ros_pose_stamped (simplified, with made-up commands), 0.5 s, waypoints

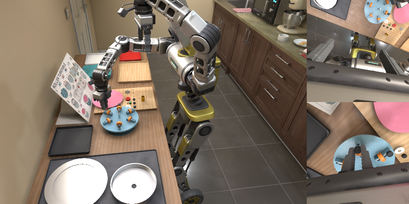R 502 -43 106, 0 0 -100, -62 -78 0, 15. L 307 152 548, 0 0 -100, 0 -100 0, 110. Base. Camera 506 1025 921, -21 -77 -60, -96 26 0
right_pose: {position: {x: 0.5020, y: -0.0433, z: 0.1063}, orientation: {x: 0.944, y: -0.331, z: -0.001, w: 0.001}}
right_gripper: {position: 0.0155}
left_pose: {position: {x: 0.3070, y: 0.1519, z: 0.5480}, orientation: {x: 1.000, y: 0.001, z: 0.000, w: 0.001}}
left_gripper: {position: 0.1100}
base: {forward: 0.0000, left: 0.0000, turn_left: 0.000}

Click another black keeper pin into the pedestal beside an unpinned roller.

right_pose: {position: {x: 0.5021, y: -0.0455, z: 0.1032}, orientation: {x: 0.944, y: -0.330, z: 0.000, w: 0.000}}
right_gripper: {position: 0.0005}
left_pose: {position: {x: 0.3068, y: 0.1516, z: 0.5481}, orientation: {x: 1.000, y: 0.001, z: 0.000, w: 0.001}}
base: {forward: 0.0001, left: 0.0000, turn_left: 0.000}
